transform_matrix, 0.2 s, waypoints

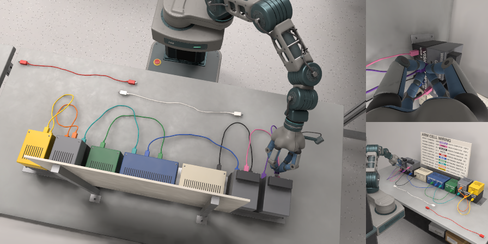R 638 451 124, 70 -3 -71, 47 -73 50, 9, tips 0 -19 155, 8 0 151, 0 9 151, -20 0 156. Base. Camera 927 152 1248, -33 -5 -94, -17 98 1
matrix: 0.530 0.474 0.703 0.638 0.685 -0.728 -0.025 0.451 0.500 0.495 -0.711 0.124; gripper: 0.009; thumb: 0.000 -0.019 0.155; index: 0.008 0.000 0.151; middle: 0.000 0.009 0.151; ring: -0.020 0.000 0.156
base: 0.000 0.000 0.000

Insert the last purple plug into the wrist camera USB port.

matrix: 0.535 0.478 0.697 0.647 0.683 -0.730 -0.024 0.451 0.497 0.489 -0.717 0.123; gripper: 0.000; thumb: 0.000 0.002 0.143; index: -0.012 0.000 0.135; middle: 0.000 -0.013 0.135; ring: 0.015 0.000 0.132
